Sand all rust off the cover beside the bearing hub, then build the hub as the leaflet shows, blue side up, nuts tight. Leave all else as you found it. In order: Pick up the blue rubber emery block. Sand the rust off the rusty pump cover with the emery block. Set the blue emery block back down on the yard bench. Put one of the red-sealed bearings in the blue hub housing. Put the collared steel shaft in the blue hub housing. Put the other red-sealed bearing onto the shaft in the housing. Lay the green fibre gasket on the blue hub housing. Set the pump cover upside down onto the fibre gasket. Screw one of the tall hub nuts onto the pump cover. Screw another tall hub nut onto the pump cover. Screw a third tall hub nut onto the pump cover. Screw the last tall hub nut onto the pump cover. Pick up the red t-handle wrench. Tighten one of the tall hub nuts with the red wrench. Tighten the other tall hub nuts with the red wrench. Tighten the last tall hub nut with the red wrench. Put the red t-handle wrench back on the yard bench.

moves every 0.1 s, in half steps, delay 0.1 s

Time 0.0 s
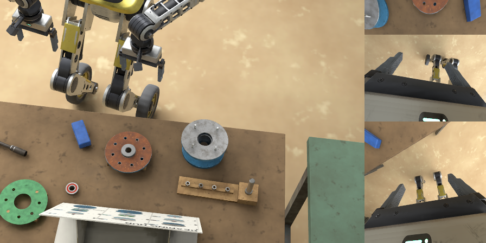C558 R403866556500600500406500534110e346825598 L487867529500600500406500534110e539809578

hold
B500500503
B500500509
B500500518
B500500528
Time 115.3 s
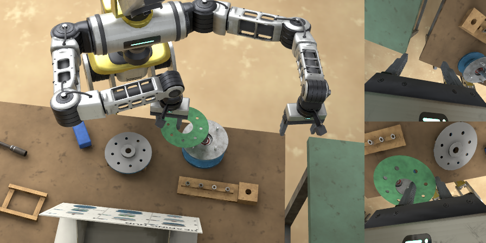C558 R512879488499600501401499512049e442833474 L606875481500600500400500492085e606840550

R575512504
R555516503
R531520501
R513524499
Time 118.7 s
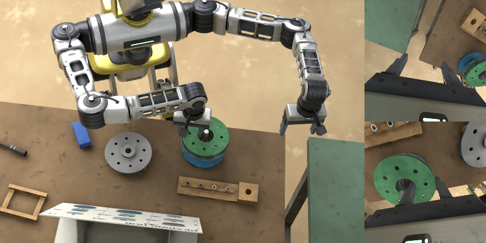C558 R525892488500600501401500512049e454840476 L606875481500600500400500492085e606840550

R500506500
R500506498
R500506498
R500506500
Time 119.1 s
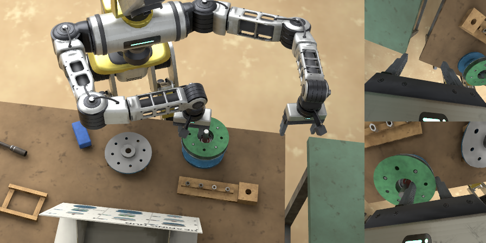C558 R525894488500600501401500512049e454841476 L606875481500600500400500492085e606840550

R500506500
R500506500
R500506500
R500506500
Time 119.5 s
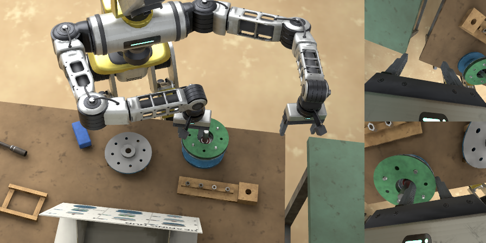C558 R525895488500600501401500512049e454841476 L606875481500600500400500492085e606840550

R500506500
R500506500
hold
hold
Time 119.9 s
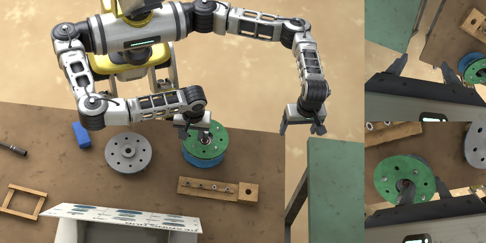C558 R525896488500600501401500512049e454842476 L606875481500600500400500492085e606840550

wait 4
R502500500500500500515
R502500500500500500505
hold
hold
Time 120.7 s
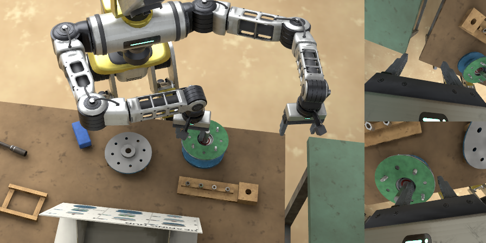C558 R525896488500600501401500512054e454842476 L606875481500600500400500492085e606840550

hold
hold
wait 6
R498498500
R496496501
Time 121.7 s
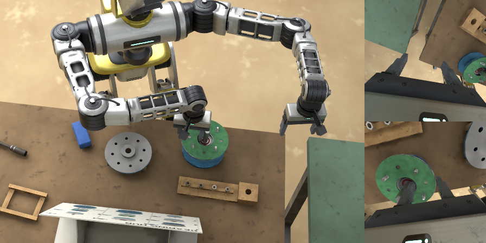C558 R525896488500600501401500512054e454842476 L606875481500600500400500492085e606840550

R496492501
R496490501
R496484499
R494478499
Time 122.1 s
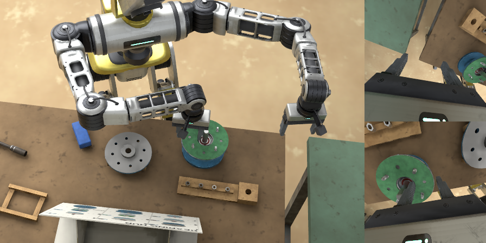C558 R524895489500600501401500512054e453841475 L606875481500600500400500492085e606840550

R494470501
R494464501
R492456500
R484452496500498500500
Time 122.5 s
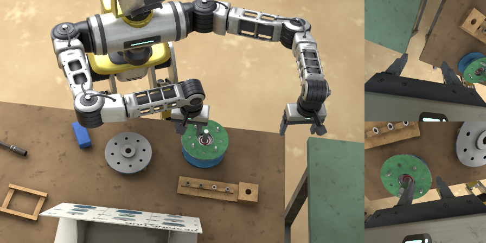C558 R523886488500600501401500512054e452837475 L606875481500600500400500492085e606840550

R462466495500492500500
R444486493500486500500
R431500487500482500500
R427508486502482500500
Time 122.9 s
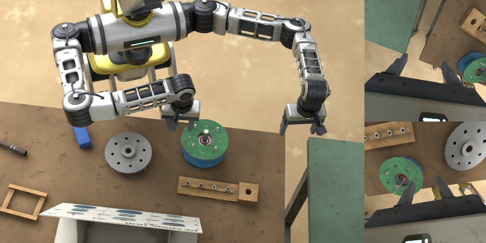C558 R514882487500600500400500505054e445835474 L606875481500600500400500492085e606840550

R425510486501482502500
R425512486500480502504
R425516488500480500500
R427522488500482500504e423512504
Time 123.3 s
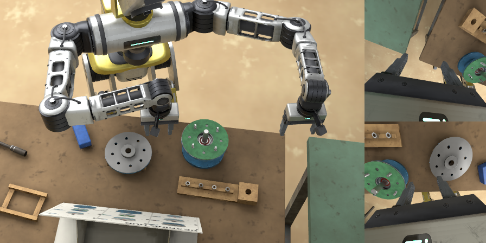C558 R498884484500600500400500491058e429838472 L606875481500600500400500492085e606840550

R431532489500484500500
R436540491500486502504
R445542491501488502500
R455536491502490500500
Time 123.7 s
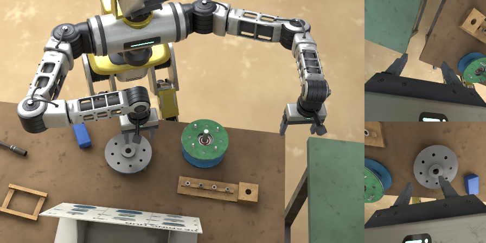C558 R482892482500600501402500478066e410843473 L606874481500600500400500492085e605841550

R467526492500492500500
R474520496500494502500
hold
R496504499500498500500
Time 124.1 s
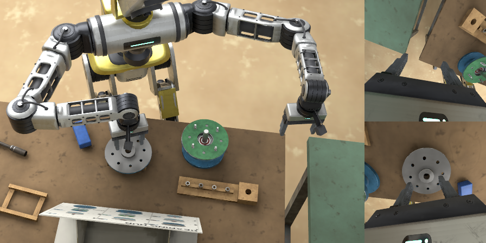C558 R477897481499600501403499474066e405846475 L606875481500600500400500492085e605841550

hold
hold
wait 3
R500504500500500500503
R500512500500500500497
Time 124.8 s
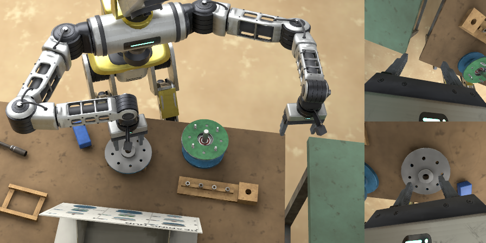C558 R477897481500600501404500473069e405846475 L606875481500600500400500492085e605841550

R498520500
R498524500
R498526500
R499526498500500500497
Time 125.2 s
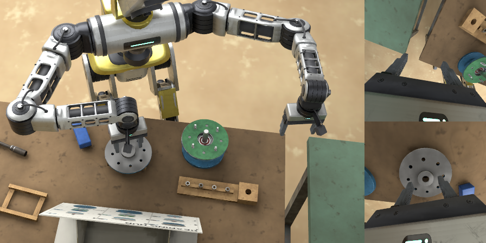C558 R476901481500600501404500473063e404848475 L606875481500600500400500492085e605841550

R499520498500500500507
R500512498
hold
hold
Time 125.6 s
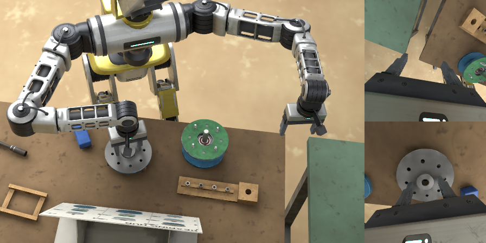C558 R476905480500600501404500473060e404850475 L606875481500600500400500492085e605841550

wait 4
R498502500
R498504500
R500506500
hold
R500504500
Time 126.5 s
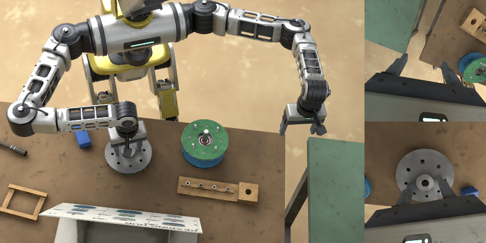C558 R476906480500600501404500473060e404851475 L606875481500600500400500492085e605841550

R500504500
R500506500
hold
R500504500
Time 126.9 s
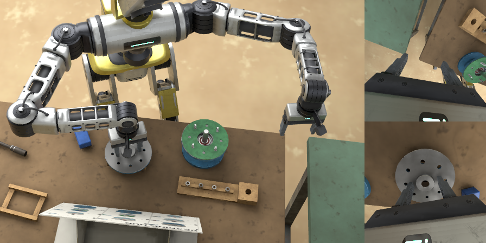C558 R476906480499600501404500473060e404851475 L606875481500600500400500492085e605841550

R500504500
R500506500
hold
R500500500
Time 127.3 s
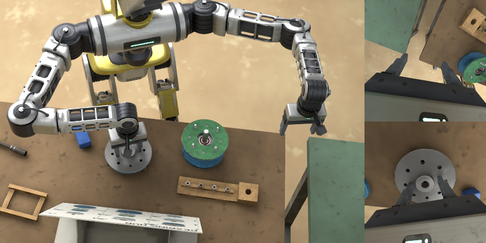C558 R476907480499600501404500473060e404851475 L606875481500600500400500492085e605841550

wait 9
R500500502
hold
hold
hold
R500500500500500500460
R500500500500500500460
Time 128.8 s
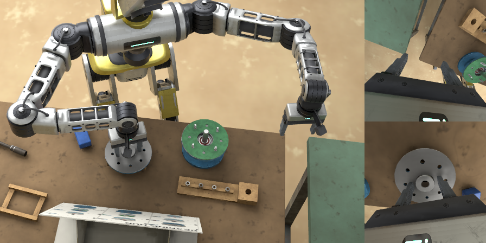C558 R476907480500600501404500473060e404851475 L606875481500600500400500492085e605841550

R500500500500500500460
R500500500500500500490
R500500500500500500490
R500500500500500500490
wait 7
R500494500
R500488500
R500480500
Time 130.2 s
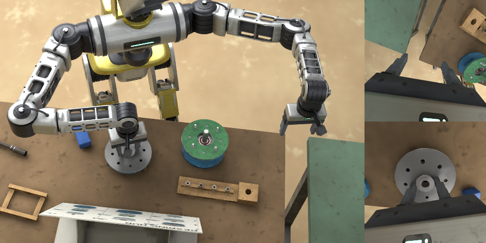C558 R476907480499600501404500473046e404851475 L606875481500600500400500492085e605841550

R500470500
R500466500
R502460500
R502462500
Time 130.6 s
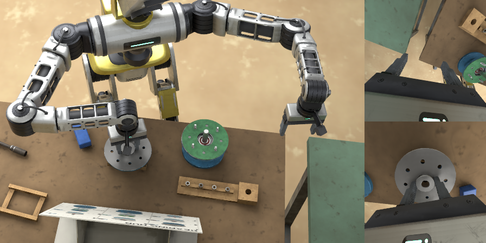C558 R476901480499600501404500473046e404849475 L606875481500600500400500492085e605841550

R502468500
R500478500
R500482500
hold
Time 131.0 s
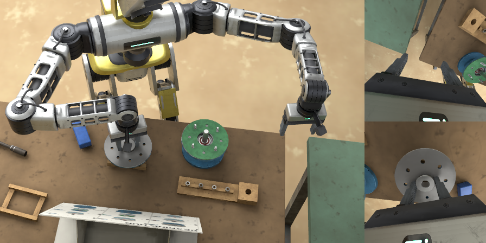C558 R476898480499600501404500473046e404847475 L606875481500600500400500492085e605841550

hold
hold
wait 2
R504488499501500494500 L489496502499500506500
R508482500503500488500 L475494500497498512500
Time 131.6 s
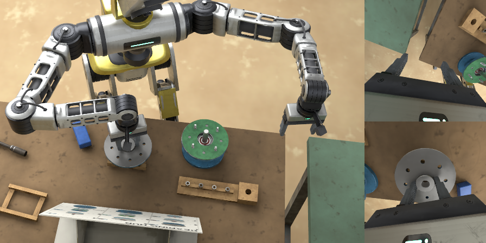C558 R476897480501600501404501473046e404847475 L605874481498600500400498492085e606841550

R511478498504502483500 L465492502498498518500
R515474499505500479500 L456490502497498522500
R517472498506500477500 L452488503496498524500
R516470500506500475500 L448488504496498526500
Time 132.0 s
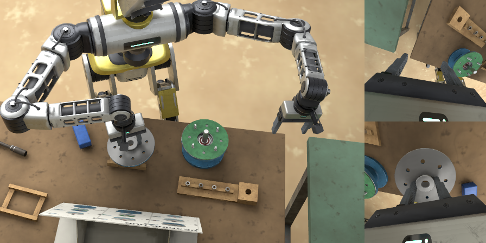C558 R479893480516599505405516474046e399848477 L596872481484599497402484491085e606842551

R516468500507500473500 L446488503495498528500
R516466500507500473500 L446488503495498528500
R516466500509500473500 L446486503495498528500
R516466500507500473500 L446488501495496528500
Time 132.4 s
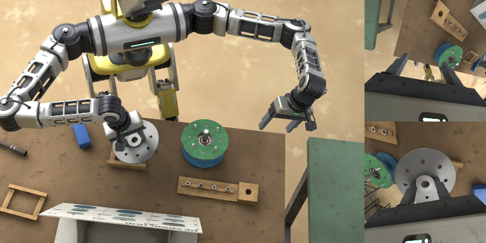C558 R483887480535593510410536475046e393850480 L585870482464593494407464490085e607844553

R517466498507500473500 L448486502495496528500
R517466498508500475500 L448486502495498528500
R517464498509502473500 L448486502495498528500e504504515
R516464500507502473500 L448486502495498528500
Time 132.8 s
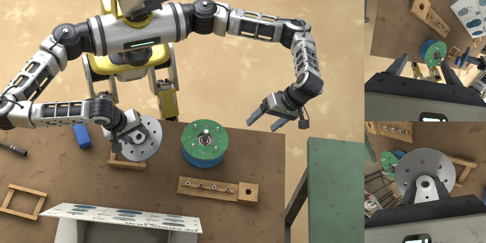C558 R487881479552584515419554478046e389853482 L574867482447584490417446490085e608846555

R516464500507500473500 L450484502493498527500
R516466500507500473500 L450484502495498528500
R516466500507500473500 L448484502495498528500
R515466499507500473500 L448484502495498528500
